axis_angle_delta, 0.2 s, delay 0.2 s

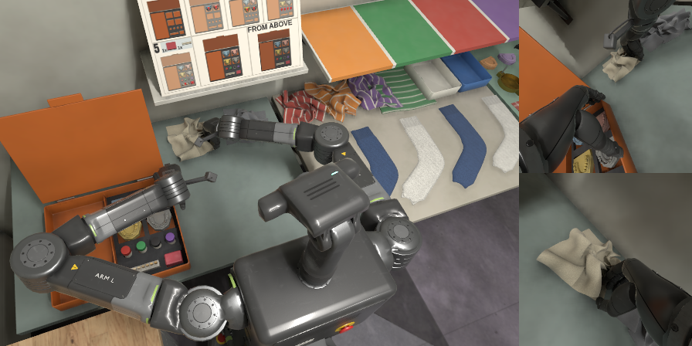R 639 38 816, 1 0 -100, 98 21 1, 24, tips 15 27 124, 21 68 126, 4 66 125, -12 66 122, -28 68 109. L 439 201 912, 0 0 -100, -100 0 0, 96, tips 15 12 123, 21 -104 125, 4 -106 125, -12 -107 122, -28 -103 103. Base. Camera -114 215 1901, 46 -23 -86, -34 -94 7

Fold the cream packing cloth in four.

right position: -0.1 0.0 -0.2; rotation: -0.33 0.94 0.05 0.3; gripper: 1.1; thumb: 0.0 0.5 0.0; index: 0.0 -1.0 0.0; middle: 0.0 -0.8 0.0; ring: 0.0 -0.8 0.0; little: 0.0 -0.8 0.0
left position: 0.0 0.0 0.0; rotation: 0.01 -1.00 -0.01 0.1; thumb: 0.0 0.0 0.0; index: 0.0 -0.2 -0.1; middle: 0.0 0.0 -0.1; ring: 0.0 0.0 -0.1; little: 0.0 -0.1 -0.1
base: 0.0 0.0 0.0
